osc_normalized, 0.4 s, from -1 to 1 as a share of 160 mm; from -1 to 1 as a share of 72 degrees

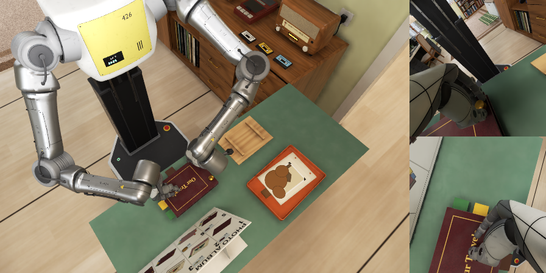R 520 -110 55, 24 67 -70, -23 -66 -71, 10, tips 16 32 134, 16 69 136, 7 47 80, -11 44 71. L 472 44 47, 0 -1 -100, 100 5 0, 14, tips 16 -35 134, 26 -64 135, 6 -65 135, -11 -47 60. Base. Camera 851 -241 1108, -38 32 -87, 63 78 1

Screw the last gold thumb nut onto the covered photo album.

[0.000, -0.002, 0.000, 0.000, 0.000, 0.000, 0.57, 0.000, 0.000, 0.000, 0.000, 0.000, 0.000, 0.000, 0.000, 0.000, 0.000, 0.000, 0.000, 0.000, -0.002, 0.002, 0.000, 0.002, -0.587, 1.00, 0.000, 0.000, 0.000, 0.000, 0.000, 0.000, 0.000, 0.000, 0.000, 0.000, 0.000, 0.000, 0.000, 0.000, 0.000]
